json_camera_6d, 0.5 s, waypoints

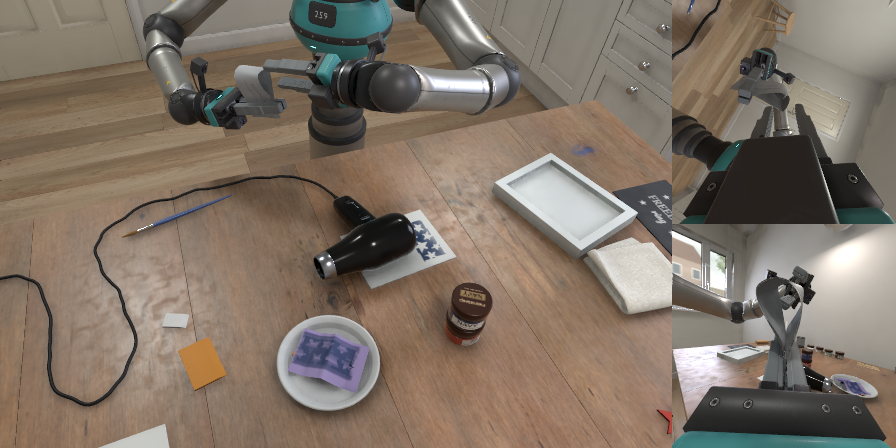R -103 -208 900, 85 11 -51, -45 66 -61, 2. L -95 -247 843, -77 -25 58, -45 -42 -79, 33. Camera 744, 1 -67 -74
{"right": {"position": [-0.103, -0.208, 0.900], "rotation": [-0.271, -0.746, -0.609, -0.445, 0.658, -0.608], "gripper": 0.002}, "left": {"position": [-0.095, -0.247, 0.843], "rotation": [-0.445, 0.871, -0.211, -0.452, -0.422, -0.786], "gripper": 0.033}}

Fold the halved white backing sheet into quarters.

{"right": {"position": [-0.103, -0.208, 0.900], "rotation": [-0.274, -0.744, -0.609, -0.447, 0.660, -0.604], "gripper": 0.000}, "left": {"position": [-0.089, -0.244, 0.852], "rotation": [0.089, 0.900, 0.426, -0.529, 0.405, -0.745], "gripper": 0.066}}
